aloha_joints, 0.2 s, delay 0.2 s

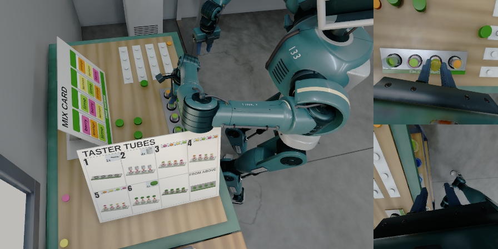R joints 91 53 -107 114 -96 75 116, 405 -219 95, -1 0 -100, -81 -59 0, 41. L joints 96 22 -116 100 -104 68 101, 473 79 83, 23 7 -97, 30 -95 0, 23. Torso joints 430. Base. Camera 337 682 945, 5 -50 -86, -97 -24 9
[1.673, 0.380, -2.017, 1.750, -1.810, 1.186, 1.756, 0.21, 1.586, 0.924, -1.864, 1.993, -1.674, 1.310, 2.017, 0.37, 0.430, 0.000, 0.000, 0.000]

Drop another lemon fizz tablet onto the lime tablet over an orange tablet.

[1.650, 0.365, -2.024, 1.733, -1.831, 1.177, 1.769, 0.16, 1.585, 0.924, -1.865, 1.992, -1.675, 1.309, 2.017, 0.37, 0.430, 0.000, 0.000, 0.000]
